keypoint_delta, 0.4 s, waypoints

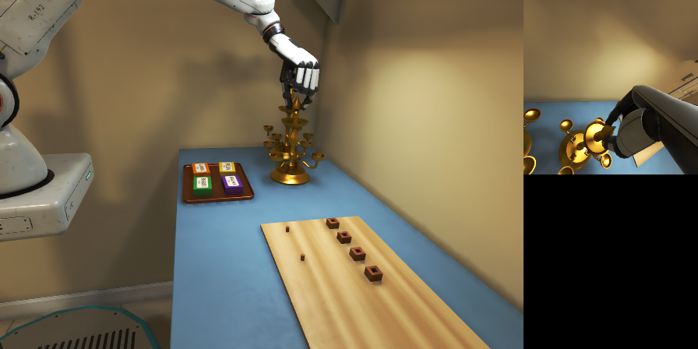R 115 146 907, 0 100 -1, 89 -1 -47, 9, tips 16 44 177, 26 86 178, 9 63 99, -14 59 88, -31 57 80. Base. Camera 392, 2 39 92, 100 -5 0

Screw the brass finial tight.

R500499500495500503504500499t506496499i496507500m500500499r500500500l500500499 B500500500
